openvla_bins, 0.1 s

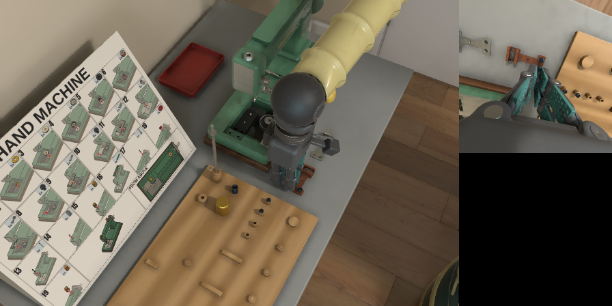R 112 47 952, 1 58 82, -51 71 -49, 8. Base. Camera 840, -1 -57 -82

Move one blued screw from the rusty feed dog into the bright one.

130 122 125 128 128 128 1 128 128 128
